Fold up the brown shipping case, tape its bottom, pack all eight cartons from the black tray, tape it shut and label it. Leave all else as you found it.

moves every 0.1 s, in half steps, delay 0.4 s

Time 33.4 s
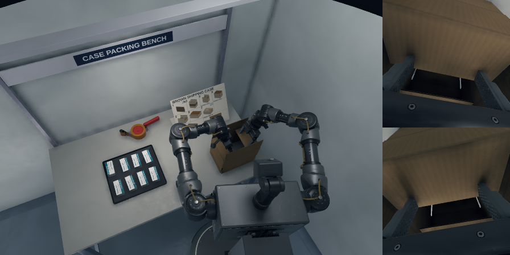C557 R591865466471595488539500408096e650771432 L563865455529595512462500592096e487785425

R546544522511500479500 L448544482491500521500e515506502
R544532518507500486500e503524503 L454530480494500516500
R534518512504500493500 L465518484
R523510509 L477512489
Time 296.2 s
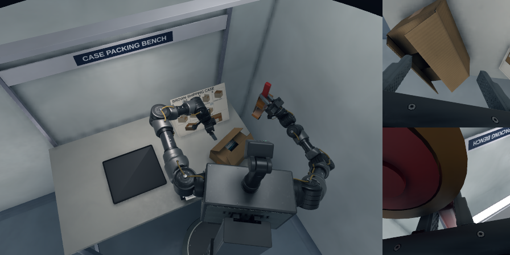C557 R609794504432463563430509429022e678819398 L541852472540591497491507599104e462770444

R500514500 L518488489519534503500
R500514498 L518490489519534503500
R500512498 L518494489519534503500
R500510500 L518496487521536503500
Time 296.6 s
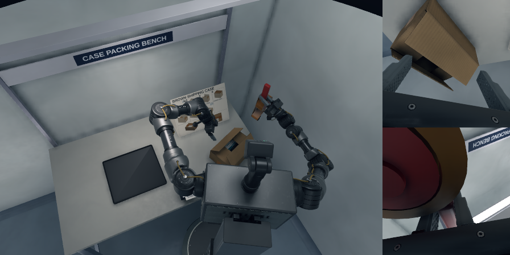C557 R608797504432463563430509429022e678820398 L543850471540592501516492598104e463766444

R500510500 L518498487521536503500
R500512498 L518498487519534503500
R500512498 L518498487519534503500
R500512500 L518498489519534503500
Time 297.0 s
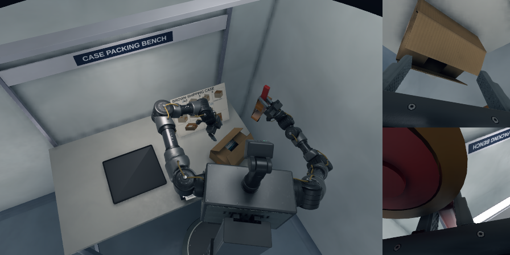C557 R609801504432463563430509429022e677822398 L548848468538592505543478587104e467763445

R500512500 L516498490519534503500e519484503
R498512500 L516498490520534505500
R498512499 L516498488520534507500
R500510498 L518498487518534508500
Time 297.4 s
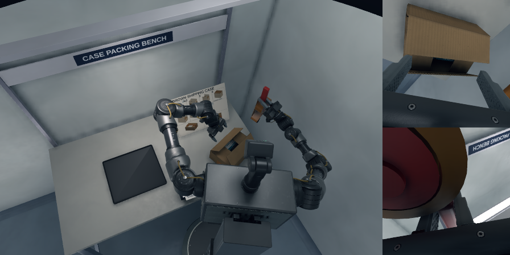C557 R609803504432463563430509429022e676822397 L551848466537592508561469573104e469762446

R500510498 L518498487518534508500
R498510500 L519500487518536506500
R498512500 L518500489518536506500
R500512500 L518502489520534507500
